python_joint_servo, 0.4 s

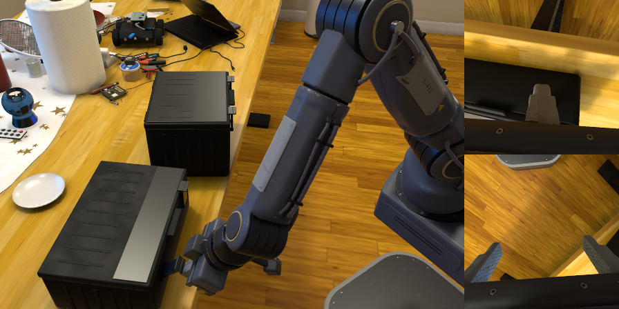R joints -32 40 14 75 -24 81 51, 441 60 291, 0 0 -100, 0 100 0, 110. L joints 64 24 -27 105 76 40 -104, 200 658 88, 51 26 -82, -66 73 -17, 0. Torso joints 480. Camera -200 841 728, 63 -43 -64, -56 -83 1
right.servo_j([-0.555, 0.705, 0.251, 1.306, -0.415, 1.418, 0.889])
right.gripper.move(0.110)
left.servo_j([1.124, 0.420, -0.479, 1.825, 1.335, 0.698, -1.818])
left.gripper.move(0.000)
torso.move(0.480)

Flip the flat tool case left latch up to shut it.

left.servo_j([1.075, 0.386, -0.507, 1.765, 1.222, 0.711, -1.664])
